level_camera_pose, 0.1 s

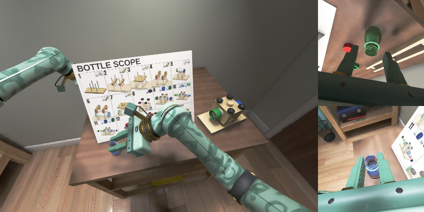R -141 360 165, -86 50 -10, -11 0 99, 23. L -306 398 478, 39 88 27, -56 0 83, 47. Base. Head 3 48. Camera 1221, 0 74 67, 100 0 0
R465590291414550490489500599023 L424599370539588527444500583047 B500500500 E500500

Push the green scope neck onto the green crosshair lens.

R465590291414550490489500599021 L424601370539588527444499583047
